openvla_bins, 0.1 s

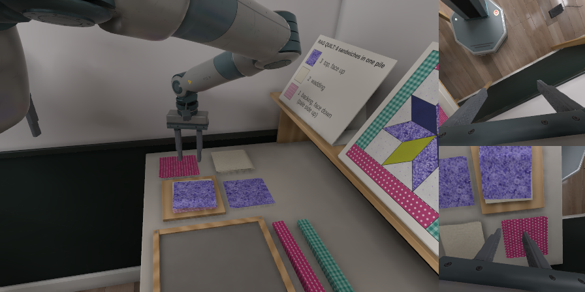R -102 38 996, -1 87 50, -100 -5 6, 54. L -608 -48 863, -1 86 51, -99 -9 13, 128. Base. Camera 598, 1 -86 -51

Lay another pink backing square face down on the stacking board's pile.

126 128 132 128 121 124 107 128 128 128 128 128 128 255 128 128 128
